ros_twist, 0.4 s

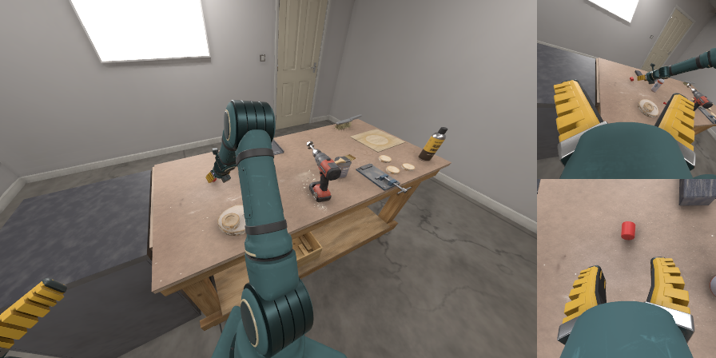R 495 -625 1006, 56 -31 -77, -50 -87 -1, 59. L 435 -39 1240, 47 -88 -7, -85 -47 25, 87. Camera 38 -80 1555, 26 -71 -65, -94 -34 0

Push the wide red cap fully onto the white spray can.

right_twist: {linear: {x: 0.121, y: -0.074, z: -0.063}, angular: {x: -0.05, y: -0.06, z: -0.40}}
right_gripper: {position: 0.058}
left_twist: {linear: {x: 0.000, y: 0.000, z: 0.000}, angular: {x: 0.00, y: 0.00, z: 0.00}}
left_gripper: {position: 0.087}
